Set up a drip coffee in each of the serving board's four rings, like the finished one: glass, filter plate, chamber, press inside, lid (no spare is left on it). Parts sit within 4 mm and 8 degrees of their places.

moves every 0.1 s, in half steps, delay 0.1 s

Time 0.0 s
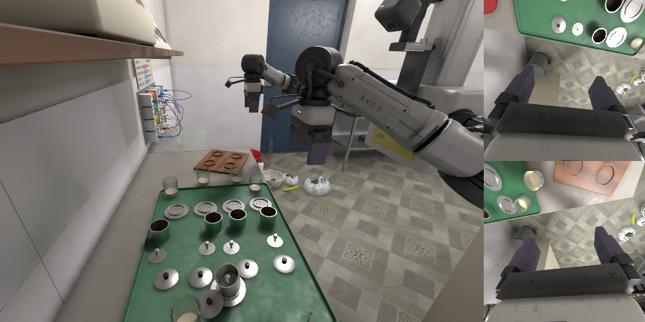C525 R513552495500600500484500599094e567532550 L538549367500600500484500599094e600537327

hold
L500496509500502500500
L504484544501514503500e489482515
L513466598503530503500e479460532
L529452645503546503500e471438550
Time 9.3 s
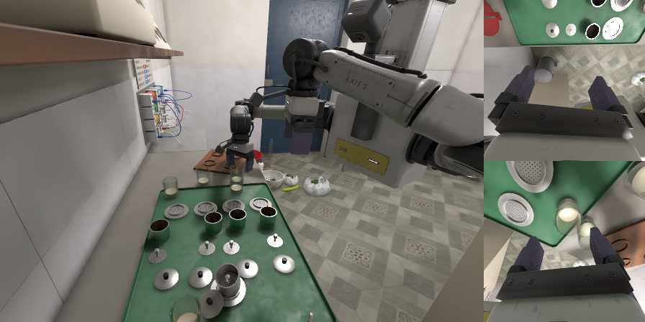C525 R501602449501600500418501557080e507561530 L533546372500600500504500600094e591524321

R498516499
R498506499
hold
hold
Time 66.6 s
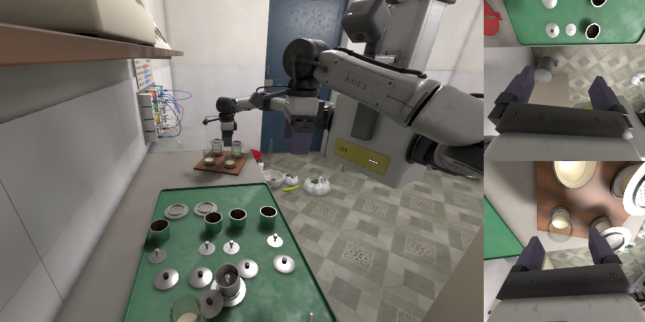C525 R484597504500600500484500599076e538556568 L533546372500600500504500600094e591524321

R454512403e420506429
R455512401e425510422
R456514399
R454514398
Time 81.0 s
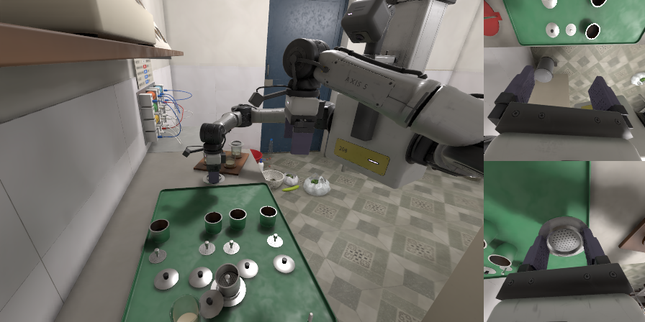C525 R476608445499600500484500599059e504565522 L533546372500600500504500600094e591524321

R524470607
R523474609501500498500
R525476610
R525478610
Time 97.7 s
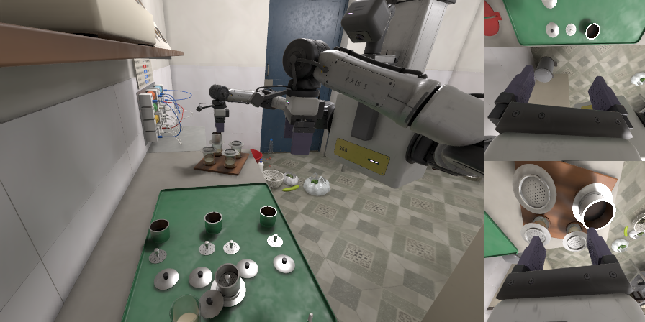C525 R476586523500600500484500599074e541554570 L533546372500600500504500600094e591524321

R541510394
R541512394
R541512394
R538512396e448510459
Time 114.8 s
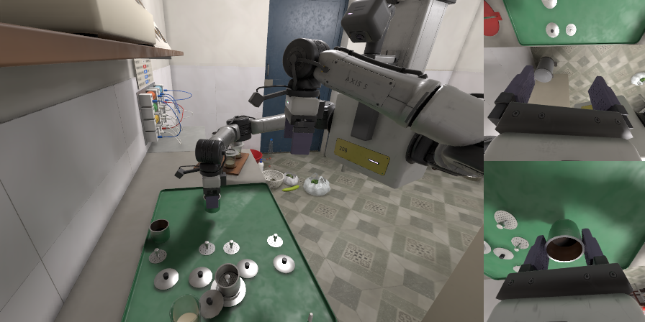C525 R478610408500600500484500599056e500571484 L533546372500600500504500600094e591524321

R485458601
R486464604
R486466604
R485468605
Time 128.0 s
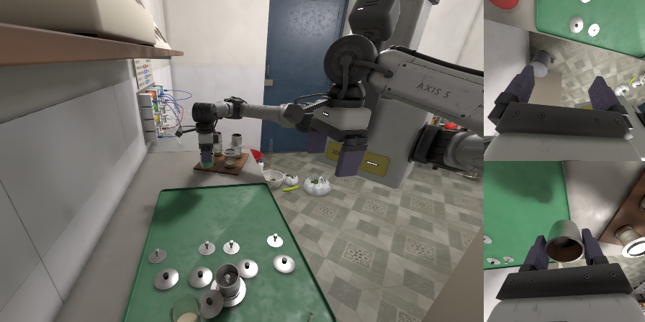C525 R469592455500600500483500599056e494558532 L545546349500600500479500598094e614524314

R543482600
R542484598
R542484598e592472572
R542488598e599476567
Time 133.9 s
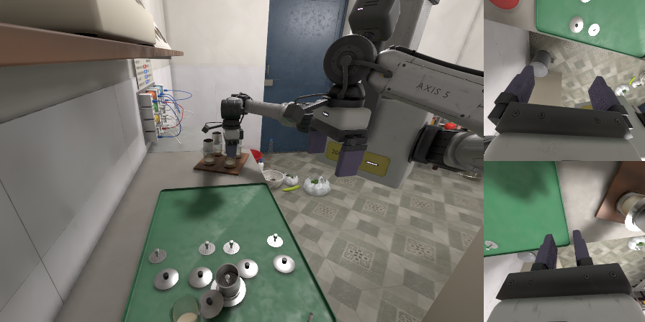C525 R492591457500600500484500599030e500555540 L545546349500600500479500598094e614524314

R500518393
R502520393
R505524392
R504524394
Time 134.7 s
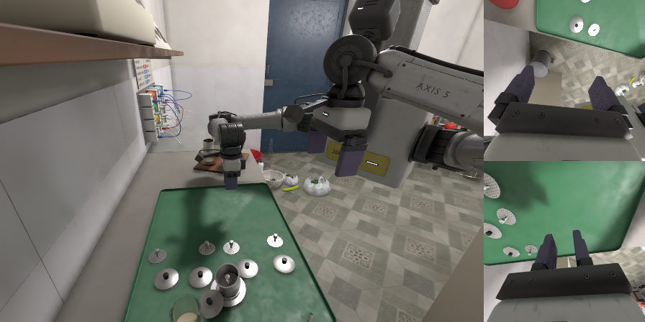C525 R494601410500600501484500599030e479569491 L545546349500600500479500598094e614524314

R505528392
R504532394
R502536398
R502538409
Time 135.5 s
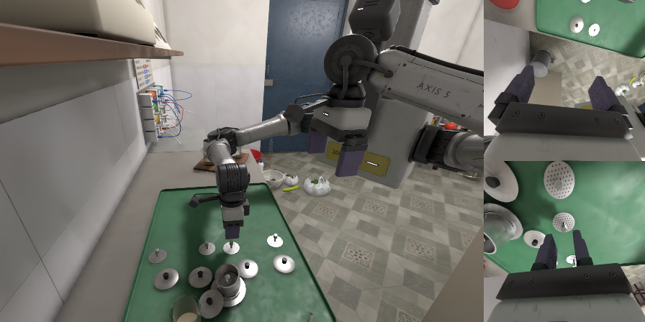C525 R496615372500600500484500599030e484576453 L545546349500600500479500598094e614524314

R497512501
hold
R499502502
hold
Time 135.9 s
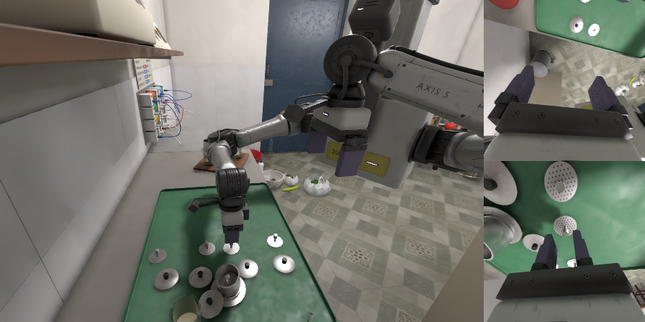C525 R496618372500600500484500599030e484577452 L545546349500600500479500598094e614524314

hold
hold
R500506500
R500512500
R500516500
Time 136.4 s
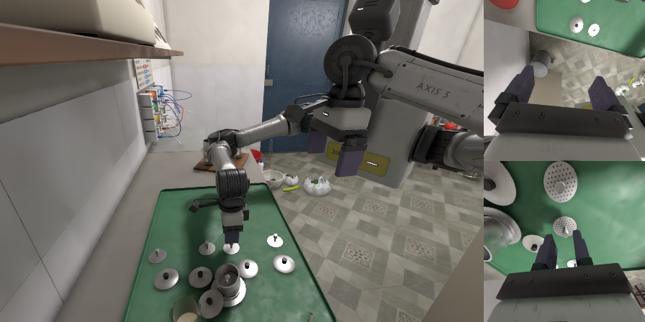C525 R496619372500600500484500599030e484578453 L545546349500600500479500598094e614524314

R502516501
R502514501
R500514500
R499514502
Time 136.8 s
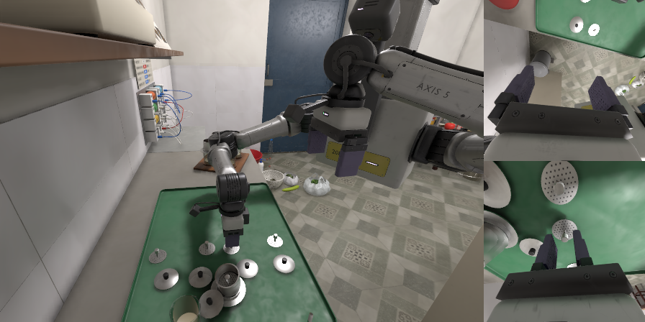C525 R496622372500600500484500599030e484579453 L545546349500600500479500598094e614524314

R499514502500500500488
R499512502
R500508500
hold
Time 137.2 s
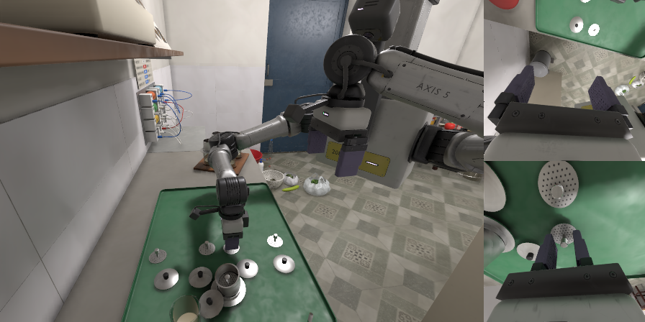C525 R496625373500600500484500599030e485580453 L545546349500600500479500598094e614524314

hold
R500500500500500500480
hold
hold
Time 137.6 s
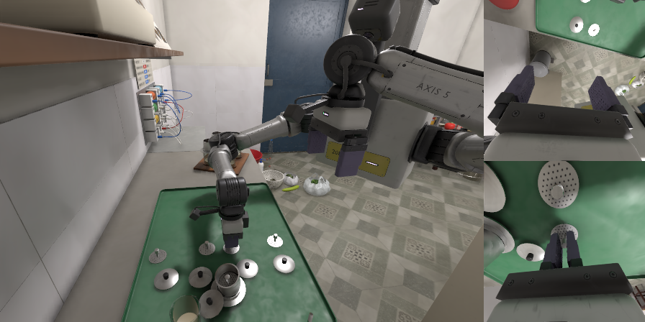C525 R496625372500600500484500599011e485581453 L545546349500600500479500598094e614524314

hold
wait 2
R499482502
R499462506
R496452518
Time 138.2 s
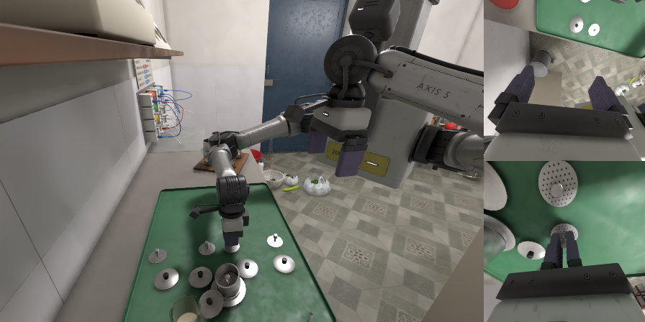C525 R496622373500600500484500599011e485580453 L545546349500600500479500598094e614524314

R492454532
R491456549
R492460562
R489462578
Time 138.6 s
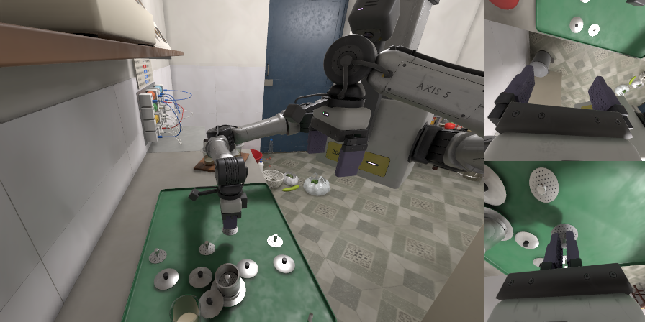C525 R494612381500600500483500599011e482575460 L545546349500600500479500598094e614524314

R486462590
R487462597
R488466600
R485470601
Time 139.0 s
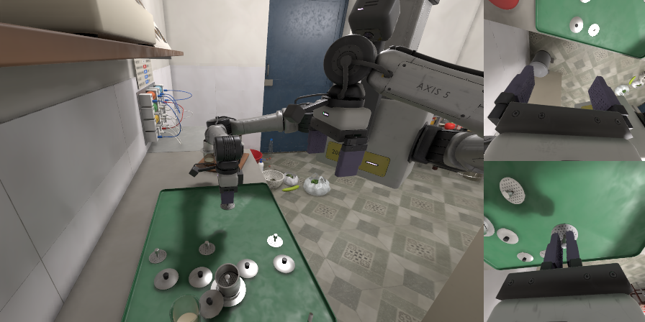C525 R491604401500600499483500599011e479571478 L545546349500600500479500598094e614524314

R485472601
R484474603
R484478605
R485480605
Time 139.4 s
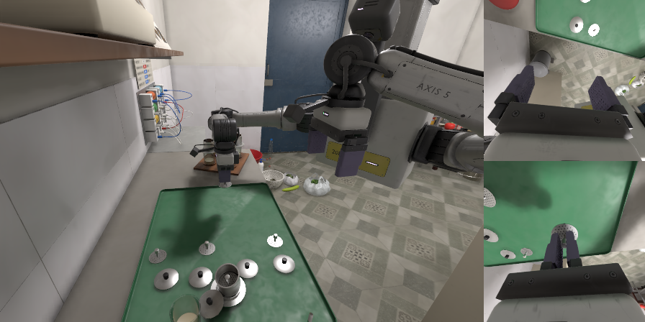C525 R487598423500600500483500599011e481566500 L545546349500600500479500598094e614524314

R486480604
R486480604
R485480605
R484482605
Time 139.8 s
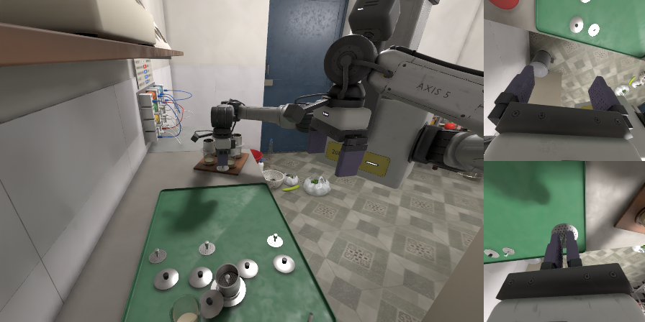C525 R484594446500600500483500599011e489561523 L545546349500600500479500598094e614524314

R484482605
R484482603
R485484601
R486484604
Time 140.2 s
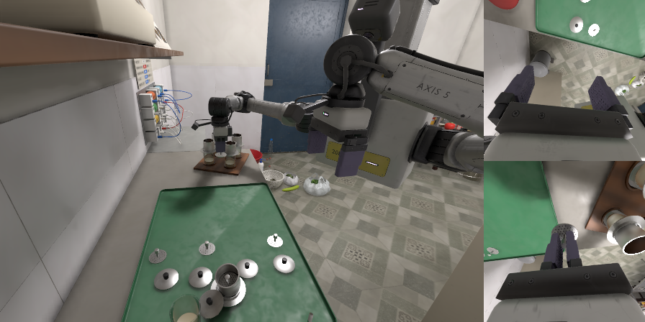C525 R480590469500600500483500599011e503554544 L545546349500600500479500598094e614524314

R485482605e580476562
R485484605e576484552
R484486603
R485486605
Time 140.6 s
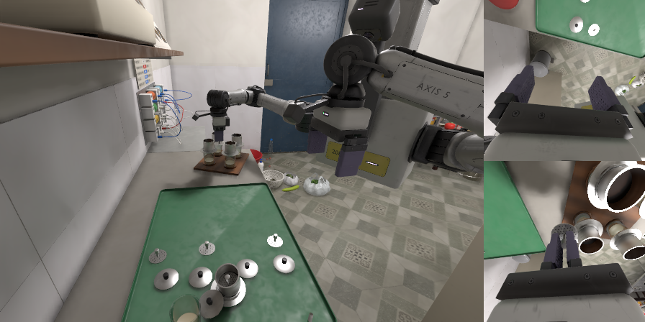C525 R477586492500600500483500599011e520548557 L545546349500600500479500598094e614524314

R485486605
R485490605
R485492605
R485494605e547498517
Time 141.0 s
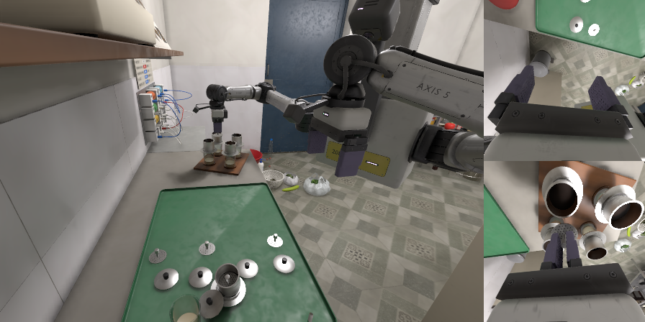C525 R473584515500600500483500599011e535545565 L545546349500600500479500598094e614524314

R487496602e540502514
R488502589e531498509
R491508575e522496505
R492516547e514500504
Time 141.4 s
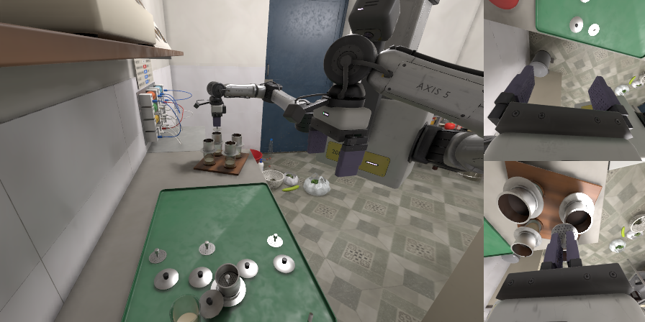C525 R470583536500600499483501599011e544544568 L545546349500600500479500598094e614524314

R496520524e505506502
R499516508
R500512500
hold
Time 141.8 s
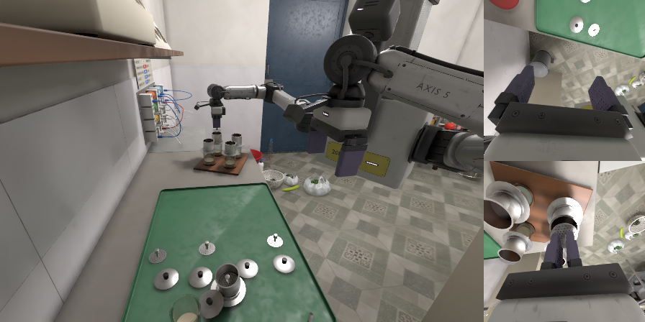C525 R470587541500600500484500599011e546545569 L545546349500600500479500598094e614524314

hold
R500500500
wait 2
R500502500
R500506500
R500510500
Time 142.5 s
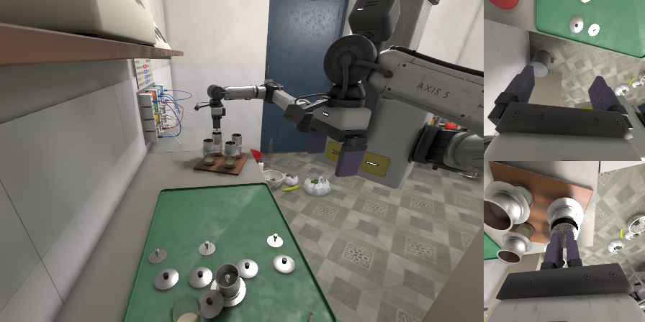C525 R470588541500600500484500599011e546545569 L545546349500600500479500598094e614524314

R498512499
R497510501
R499510502
R500512500
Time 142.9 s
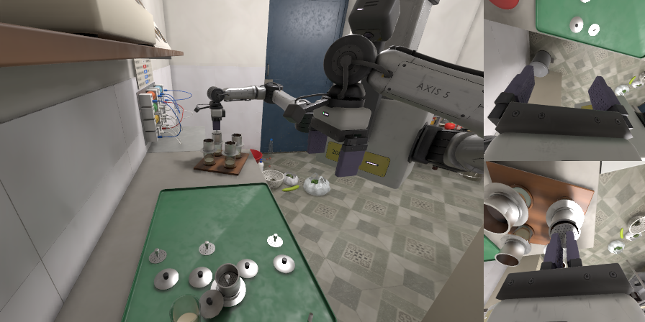C525 R469590541500600500484500599011e546545569 L545546349500600500479500598094e614524314

R500512500
R500510500
R498510499
R498512499
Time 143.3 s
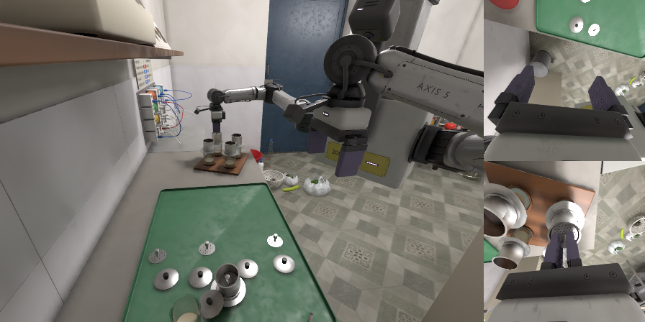C525 R469593541500600500484500599011e546545569 L545546349500600500479500598094e614524314

R500512500
R500510500
R498510499
R498512499
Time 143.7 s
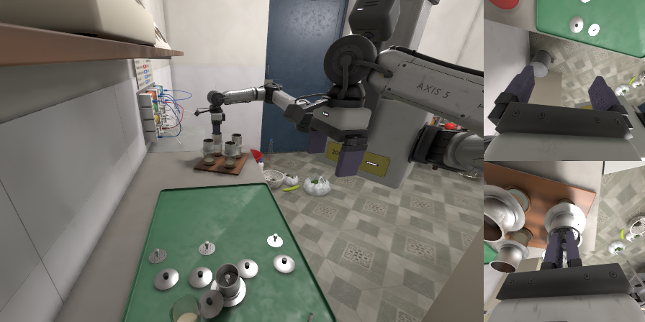C525 R469595541500600500484500599011e546545569 L545546349500600500479500598094e614524314

R500510500
R502510501
R504510502
R502510501
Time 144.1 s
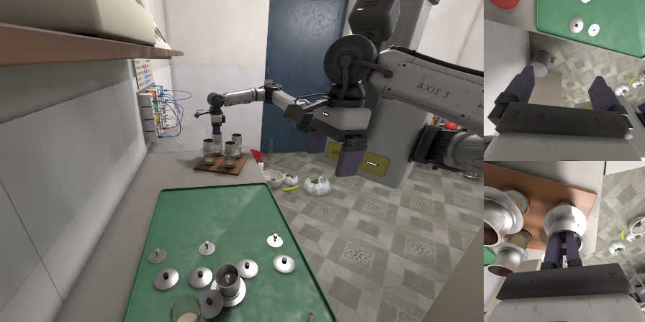C525 R469598541500600500484500599011e545545569 L545546349500600500479500598094e614524314

R500510500
R500508500
hold
hold
hold
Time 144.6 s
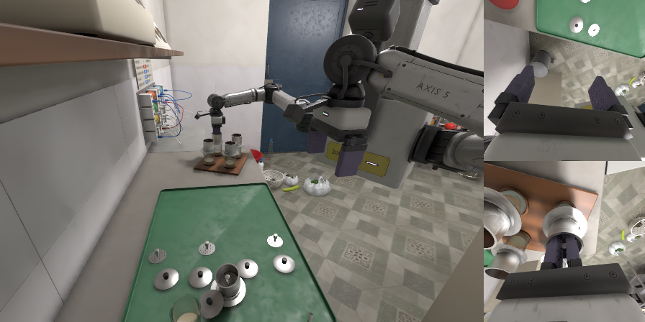C525 R469599541500600500484500599011e546545569 L545546349500600500479500598094e614524314

R500502500500500500515
R500502500500500500503
hold
hold
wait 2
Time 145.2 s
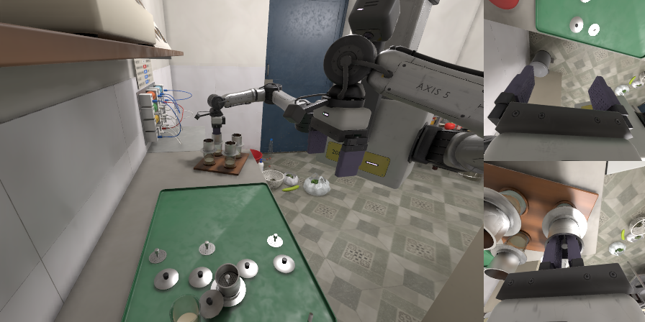C525 R469599541500600500484500599014e545546569 L545546349500600500479500598094e614524314

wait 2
R500494500
R500488500
R500480500
R500474500e502502501
R501468498e502502501
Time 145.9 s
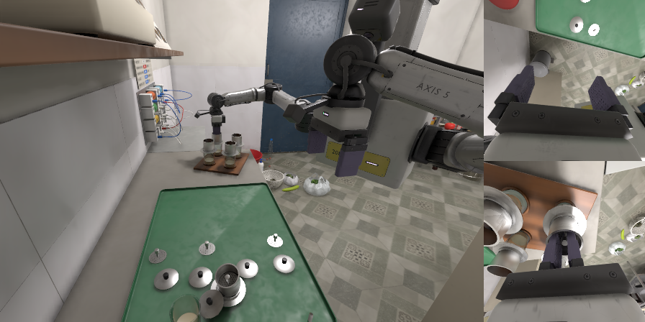C525 R469597541500600500484500599014e546545569 L545546349500600500479500598094e614524314

R501464492e498498499
R499470473
R500480452
R501488424
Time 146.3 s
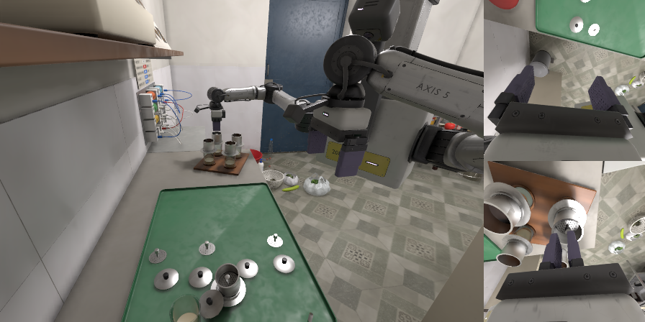C525 R469590538500600500484500599014e545545569 L545546349500600500479500598094e614524314

R502492402500500500517
R503496392e448512483
R504498390
R505502391
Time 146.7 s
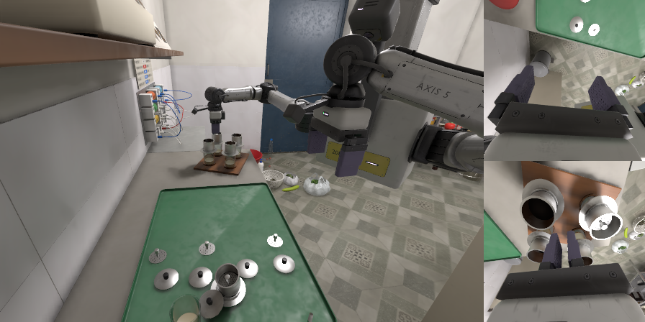C525 R470588519500600500484500599014e537545566 L545546349500600500479500598094e614524314

R505506391
R505508391
R507510391
R504512390
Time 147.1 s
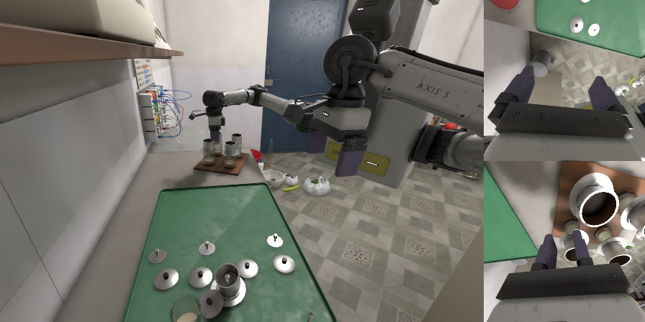C525 R472589494500600500484500599031e522548558 L545546349500600500479500598094e614524314

R502512389
R502512389
R501514391
R503514392
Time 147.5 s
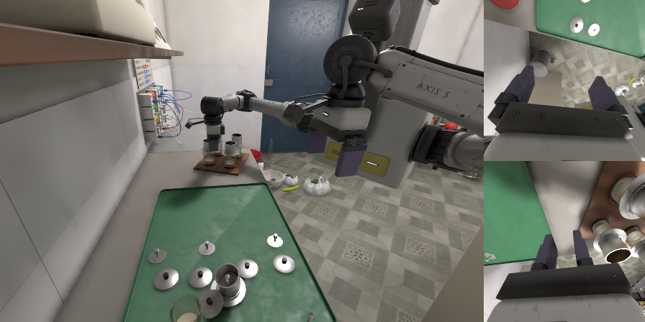C525 R473591470500600500484500599031e504554545 L545546349500600500479500598094e614524314

R505514391
R506516393e441520412
R506516393e447518404
R504514390e452520402
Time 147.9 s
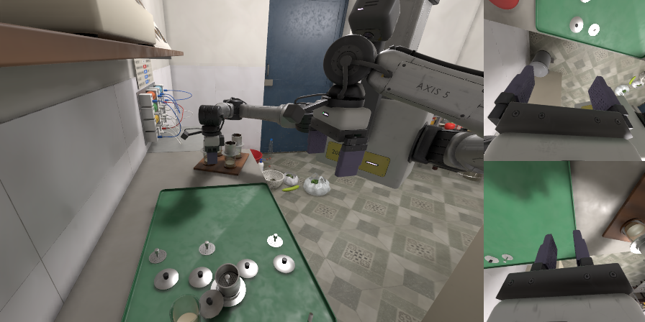C525 R474595446500600500484500599031e490560525 L545546349500600500479500598094e614524314

R503518387e458522393
R503518387
R504520388
R503520392
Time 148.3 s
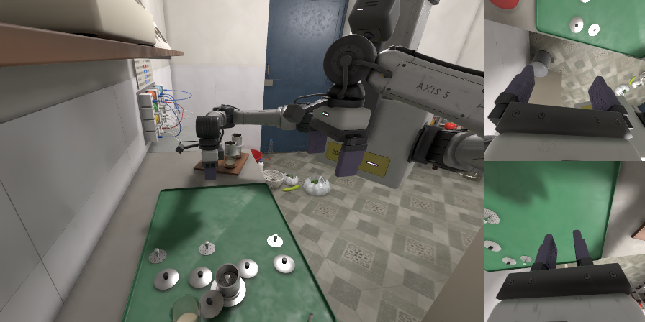C525 R475598422500600500484500599031e481565502 L545546349500600500479500598094e614524314

R501522395
R501524395
R502526393
R503528396
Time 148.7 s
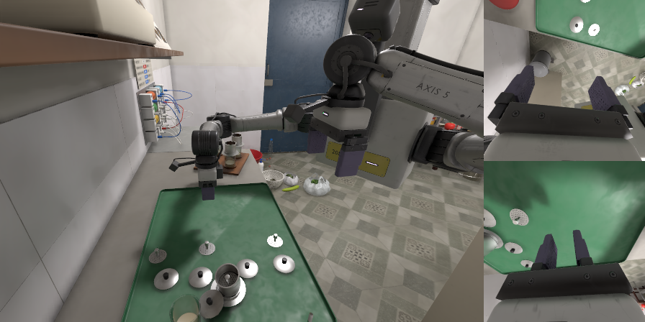C525 R476603398500600500484500599031e478568479 L545546349500600500479500598094e614524314

R502532402
R502534418
R503536435
R502536461
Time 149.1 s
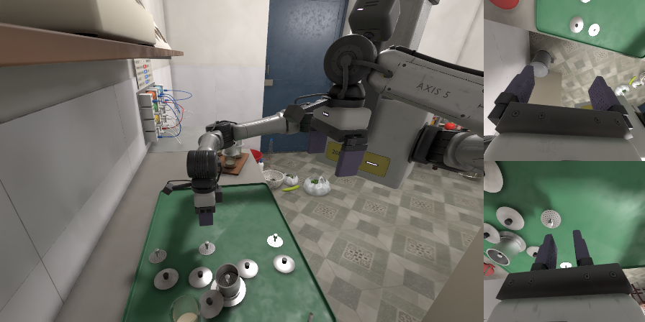C525 R477610377500600500484500599031e481571458 L545546349500600500479500598094e614524314

R501536483
R500526496
R498514499
R498506499
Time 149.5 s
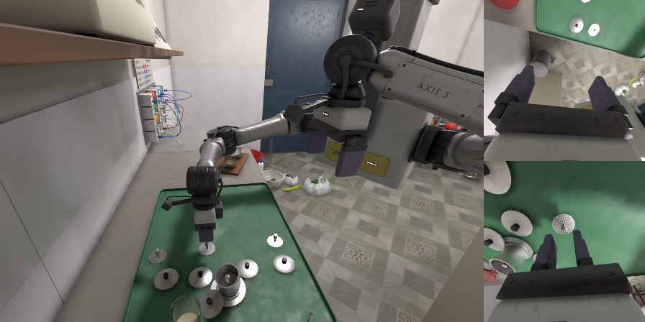C525 R478617372500600500484500599031e483574453 L545546349500600500479500598094e614524314

hold
hold
hold
hold
R500506500
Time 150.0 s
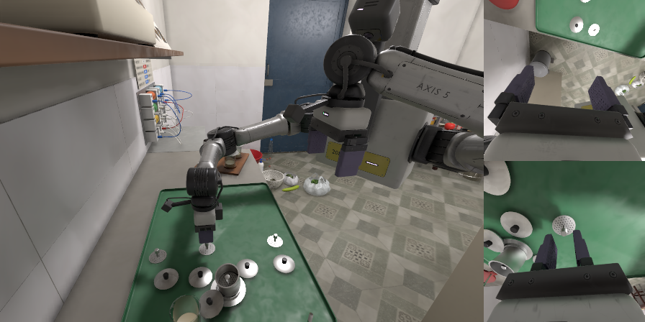C525 R478617371500600500484500599031e483575453 L545546349500600500479500598094e614524314

R500514500
R500518500
R500516500
R500516500
